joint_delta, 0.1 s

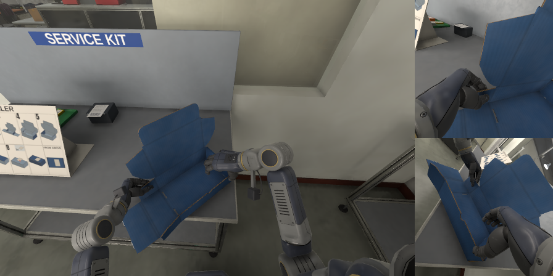R joints 19 20 -27 112 42 -92 -48, 439 -64 959, 22 7 -97, 33 93 14, 67, tips 15 6 124, 21 89 125, 4 88 126, -13 89 122, -27 88 109. L joints 2 -20 13 119 30 -46 33, 438 201 903, 46 -61 -64, -80 -61 1, 0, tips 14 -41 124, 20 -53 125, 5 -53 124, -12 -53 121, -27 -51 109. Torso joints 611. Base. Camera 113 -4 1475, 71 -3 -71, -5 -100 0

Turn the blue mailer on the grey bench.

R477483491532433507600514t500490500i500508500m500510500r500509500l499510496 L499502500495500497498500t496472486i499520490m500506497r500501500l502502499 B500500500
